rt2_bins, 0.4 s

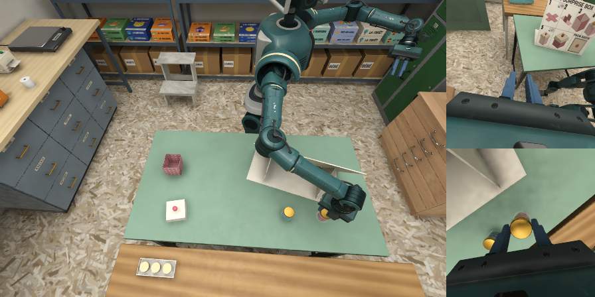R 400 -590 982, 3 8 -100, 96 -28 0, 44. L 563 117 1168, 1 -77 -64, -100 0 -1, 20. Base. Camera 118 -941 1805, -22 50 -84, 93 37 -3

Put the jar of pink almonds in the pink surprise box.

0 94 118 158 128 129 185 156 128 128 128 128 128 128 208 128 128 128
